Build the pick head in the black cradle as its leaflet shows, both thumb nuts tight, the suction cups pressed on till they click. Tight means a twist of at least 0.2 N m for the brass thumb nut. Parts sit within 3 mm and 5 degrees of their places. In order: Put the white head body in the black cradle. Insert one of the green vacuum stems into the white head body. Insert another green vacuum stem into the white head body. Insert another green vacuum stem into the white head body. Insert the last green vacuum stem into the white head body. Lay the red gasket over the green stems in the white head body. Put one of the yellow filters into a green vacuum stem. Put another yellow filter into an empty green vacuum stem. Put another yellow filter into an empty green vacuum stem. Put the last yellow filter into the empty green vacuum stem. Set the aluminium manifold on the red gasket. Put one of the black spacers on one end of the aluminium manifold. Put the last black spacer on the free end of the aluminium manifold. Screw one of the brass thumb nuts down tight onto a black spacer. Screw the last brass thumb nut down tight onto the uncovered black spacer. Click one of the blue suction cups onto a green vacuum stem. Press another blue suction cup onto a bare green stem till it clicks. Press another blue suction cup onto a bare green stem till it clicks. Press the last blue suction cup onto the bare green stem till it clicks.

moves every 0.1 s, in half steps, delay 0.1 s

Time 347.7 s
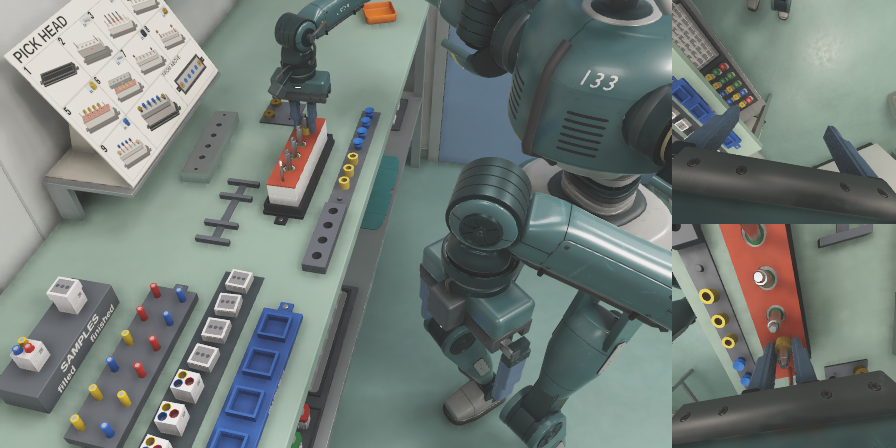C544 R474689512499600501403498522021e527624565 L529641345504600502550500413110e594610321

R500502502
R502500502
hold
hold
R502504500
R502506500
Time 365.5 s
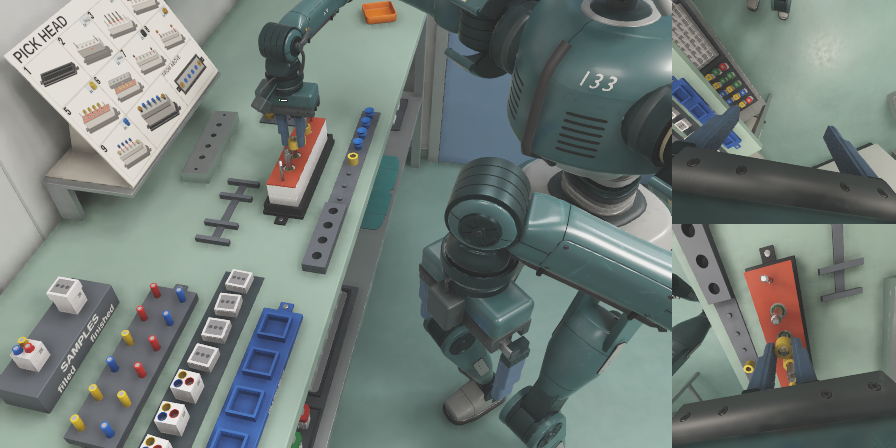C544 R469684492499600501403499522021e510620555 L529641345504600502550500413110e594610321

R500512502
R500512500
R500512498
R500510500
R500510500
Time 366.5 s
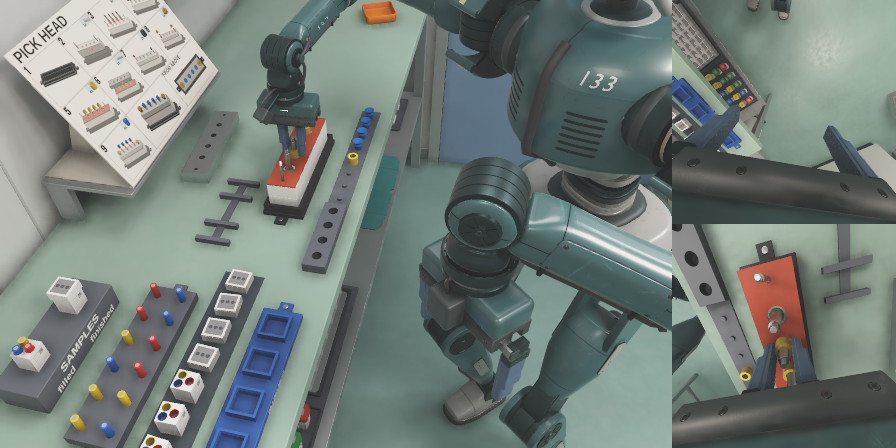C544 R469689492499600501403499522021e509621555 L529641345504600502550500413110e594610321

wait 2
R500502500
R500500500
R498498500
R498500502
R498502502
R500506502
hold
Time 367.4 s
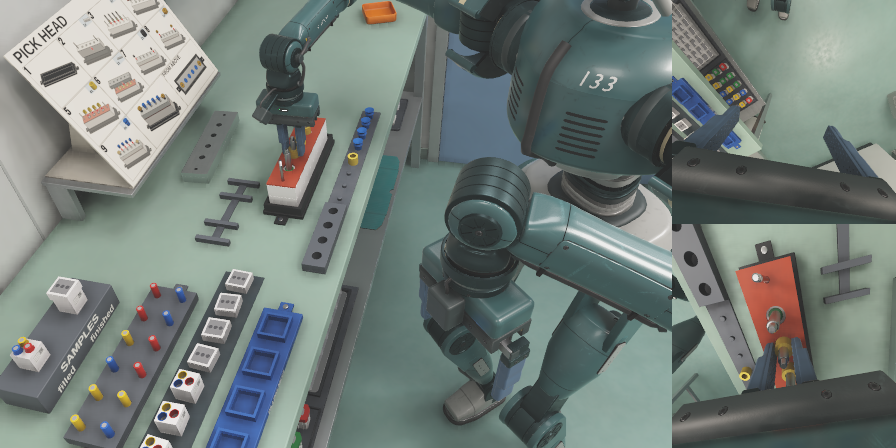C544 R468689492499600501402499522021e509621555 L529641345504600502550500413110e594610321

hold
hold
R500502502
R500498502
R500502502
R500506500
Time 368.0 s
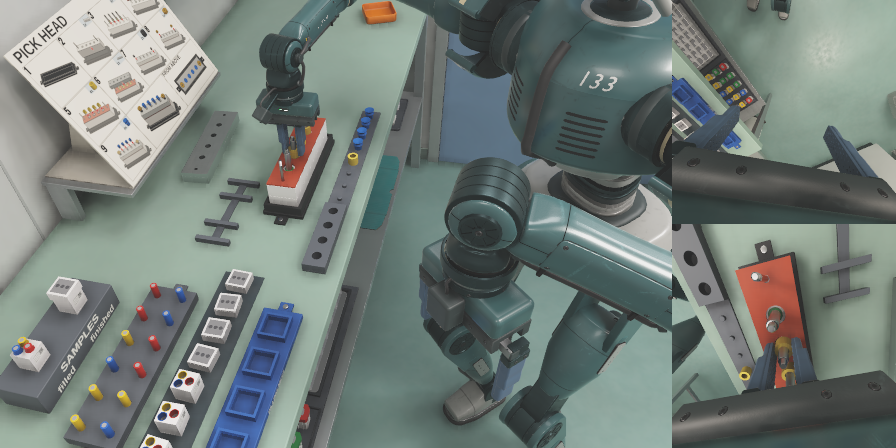C544 R468689493500600501403499522021e510621555 L529641345504600502550500413110e594610321

hold
R500506500
hold
hold
R500504500
R502500500
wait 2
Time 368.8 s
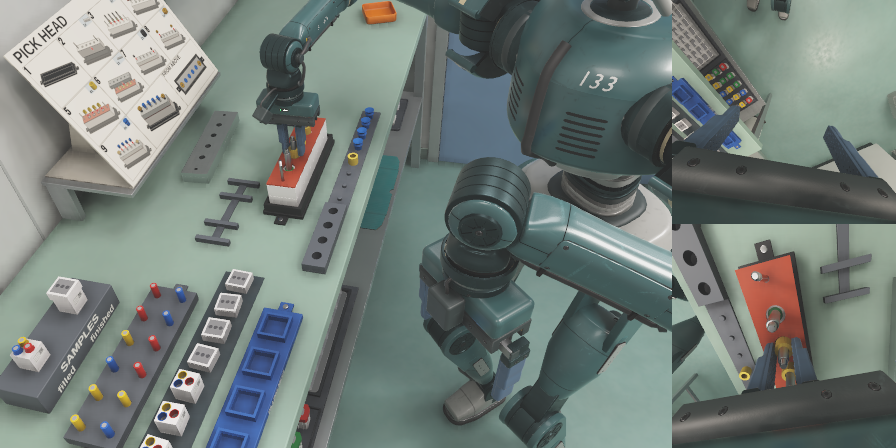C544 R469689493499600501403499522021e510621555 L529641345504600502550500413110e594610321

R500500498
R500504498
hold
hold
R500500500
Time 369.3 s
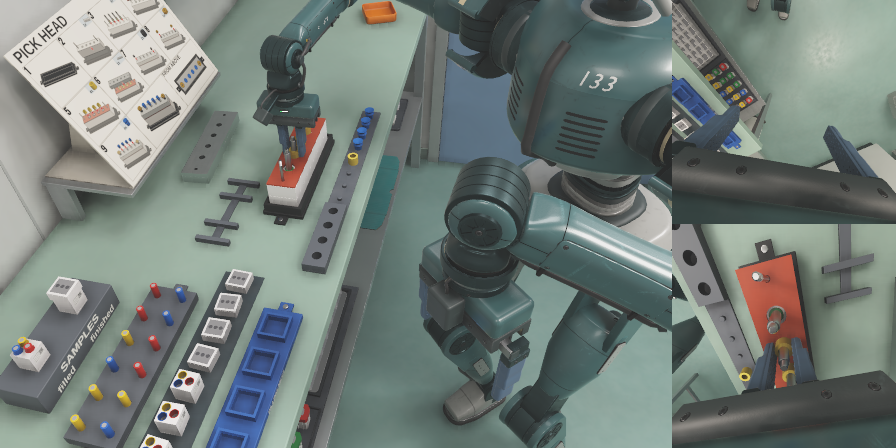C544 R469690492499600501403499522021e509621555 L529641345504600502550500413110e594610321

hold
hold
R500500500500500500514
R500500500500500500513
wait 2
R500488500
R500464498
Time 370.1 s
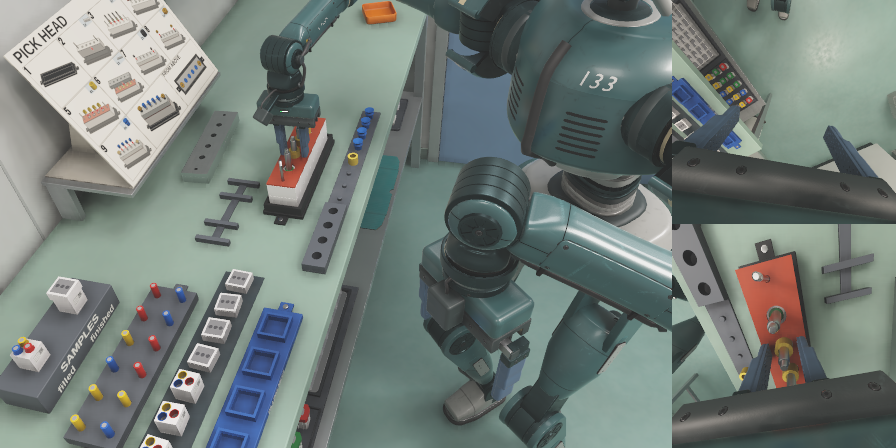C544 R469690492499600501403499522034e509621555 L529641345504600502550500413110e594610321

R506440501
R515426508
R536446518500502500503
R566492529
R585530536e570510543 Le500500498
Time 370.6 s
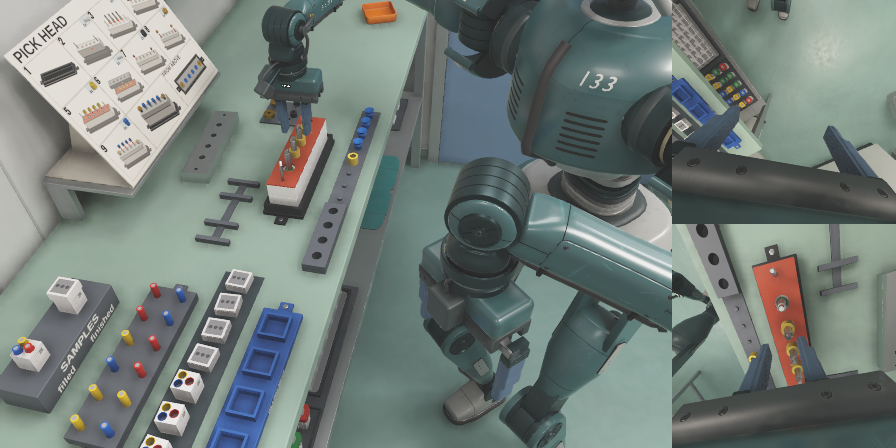C544 R472676494499600501403499523037e513620557 L529641345504600502550500413110e594610321

R589542539e578512542
R581542532e577514534
R574548527
R552552519
R527556511
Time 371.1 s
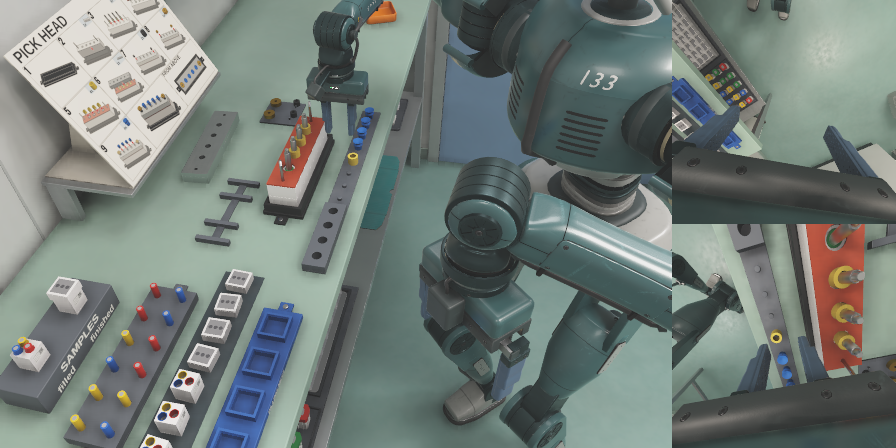C544 R494686503499600501403499523037e532623567 L529641345504600502550500413110e594610321

R510554505
R504544502
R502530502
hold
hold
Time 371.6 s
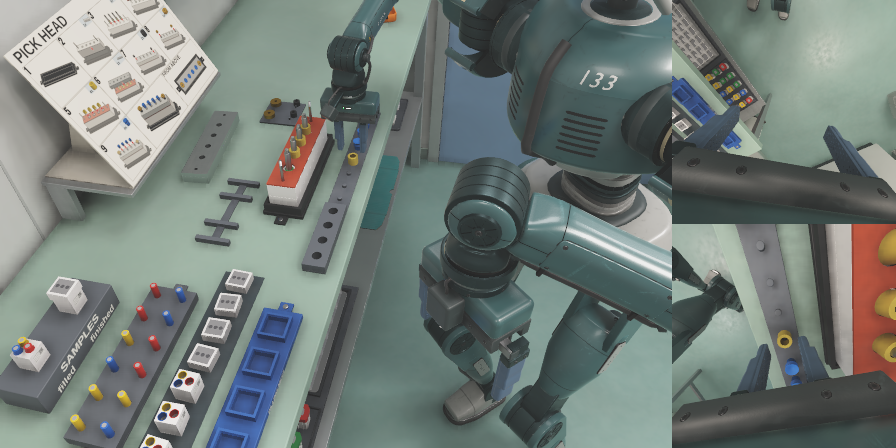C544 R498698504499600501403499523037e534621568 L529641345504600502550500413110e594610321

hold
hold
R500516502500498500500
R502532504
R502536504
R502528504
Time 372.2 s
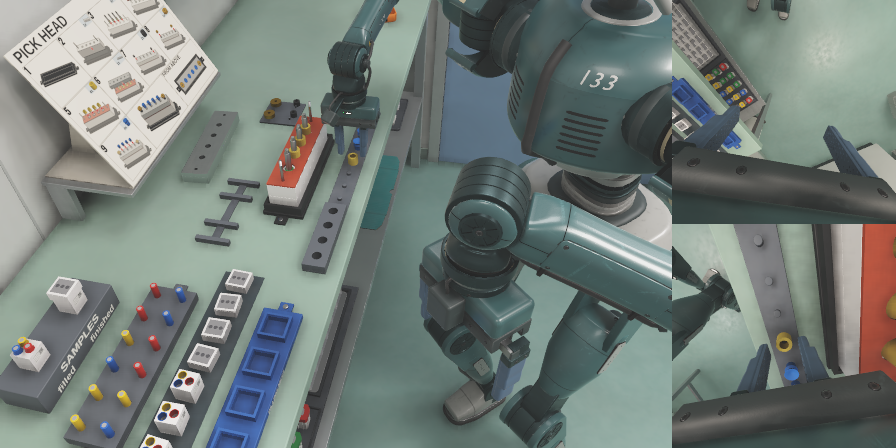C544 R498702505499600501402499522037e533621567 L529641345504600502550500413110e594610321

R502516502
hold
hold
R500498500500498500474
hold
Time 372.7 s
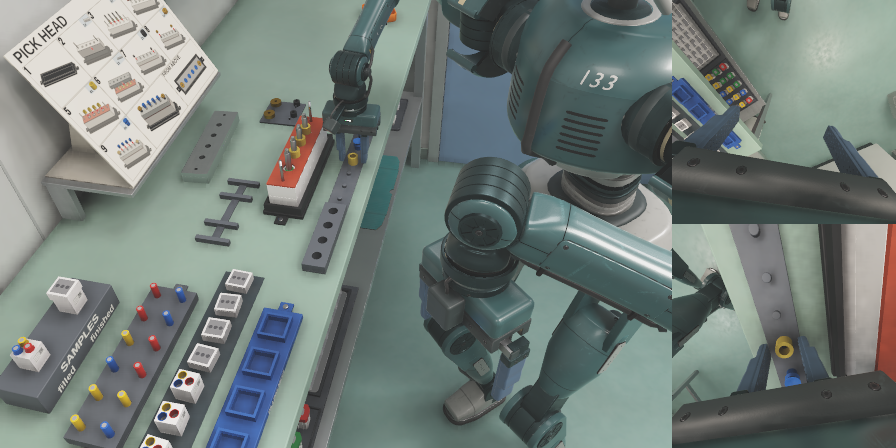C544 R498706505499600501403499522037e532621567 L529641345504600502550500413110e594610321

R500500500500500500500
hold
hold
hold
R500496500
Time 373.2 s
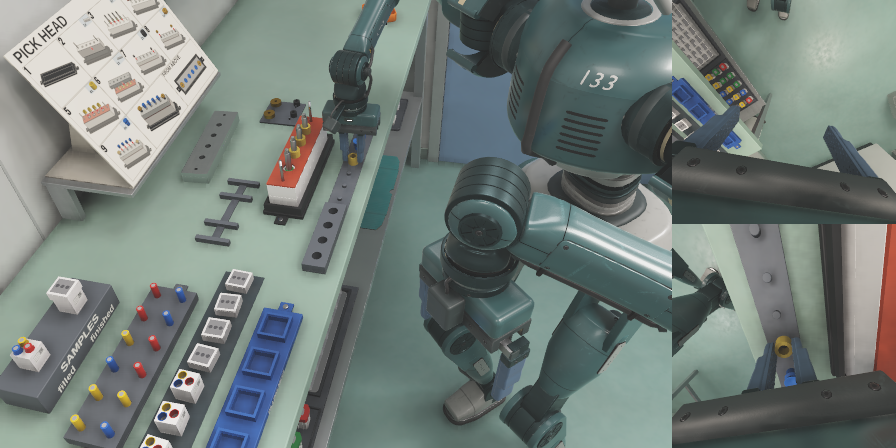C544 R498706505499600501402499522021e532621567 L529641345504600502550500413110e594610321

R498476500
R494450497e518506506
R474432483e492510497
R451426469
R436432456
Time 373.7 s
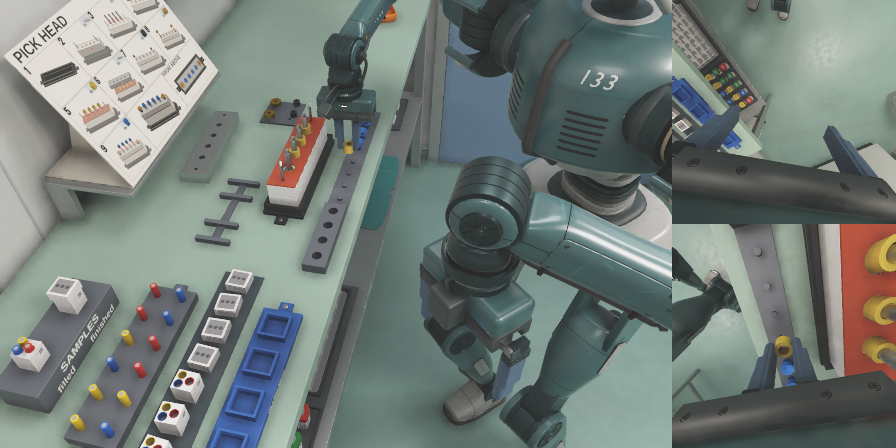C544 R494694503499600501402499522021e533622567 L529641345504600502550500413110e594610321

R431440449
R427444445
R429448443
R431448445
R435446447
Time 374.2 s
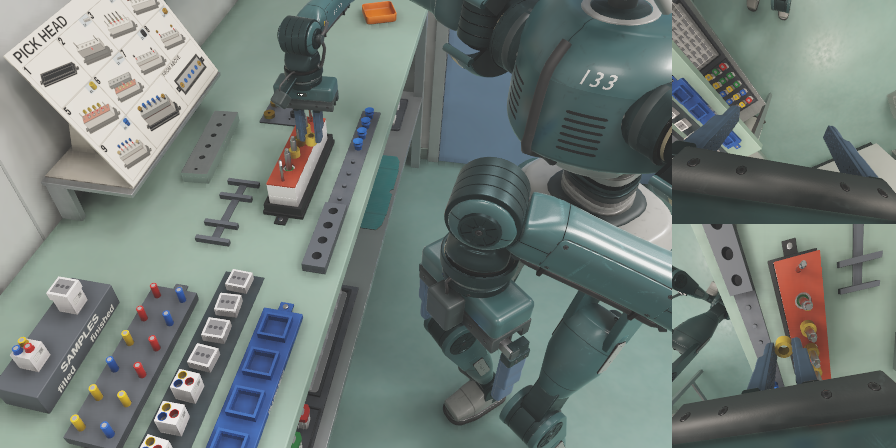C544 R478680491500600501402499522021e513620557 L529641345504600502550500413110e594610321

R452470461
R468496475
R483514490
R492518501
hold
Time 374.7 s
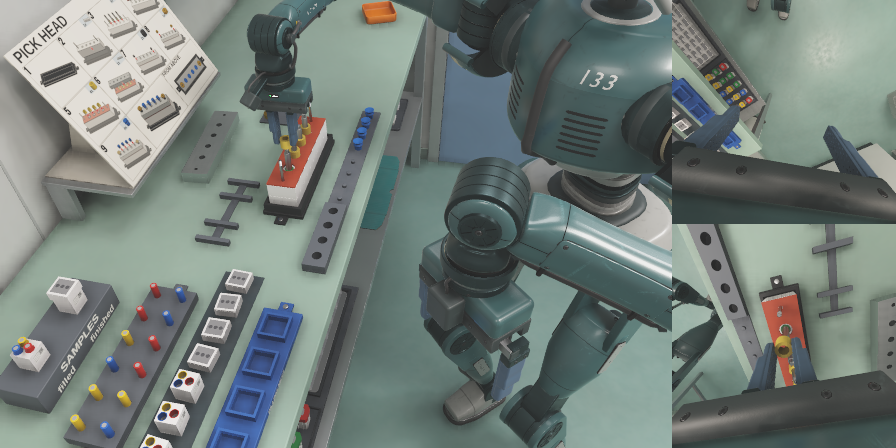C544 R466675482500600501402499522021e502617548 L529641345504600502550500413110e594610321

R500504502
R500502500
hold
hold
R502502504
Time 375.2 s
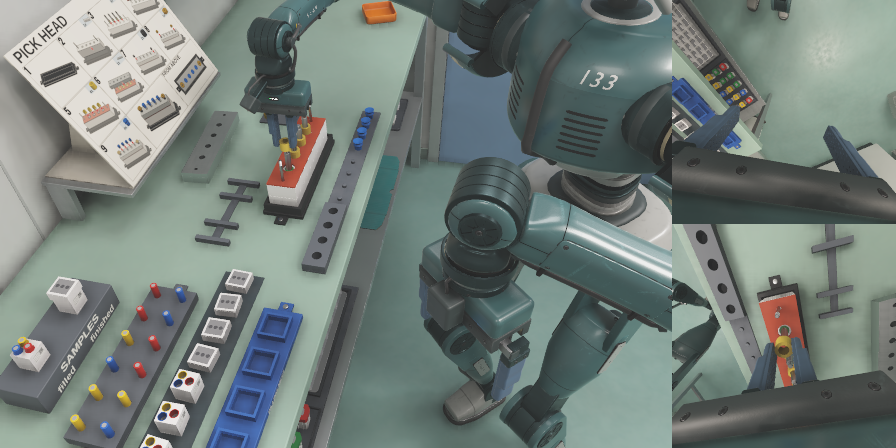C544 R466676482499600501402499522021e502618548 L529641345504600502550500413110e594610321

R503506506500502500500
R502508504
R500510502
R500512500
R500512500
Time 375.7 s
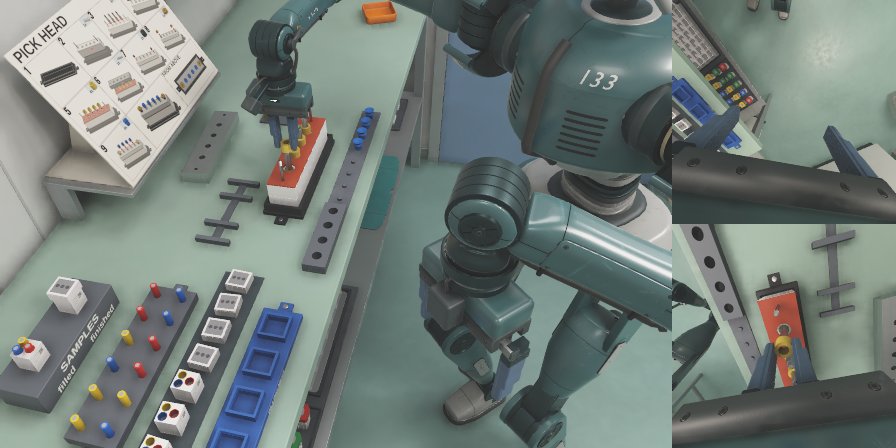C544 R466678483499600501403499523021e503618549 L529641345504600502550500413110e594610321

R500512500
R500512500
R500512500
R500510500
R500512500
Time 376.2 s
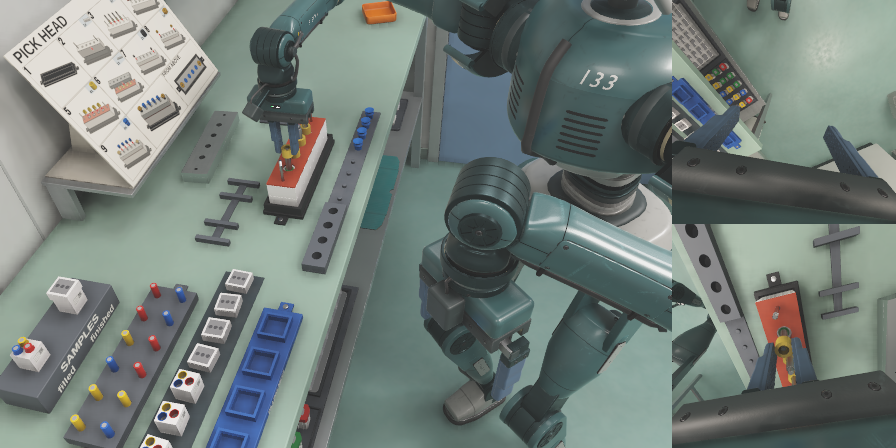C544 R466681483499600501403499523021e503619549 L529641345504600502550500413110e594610321

R502512500
R502512500
R500512500
R500512500
R500512500
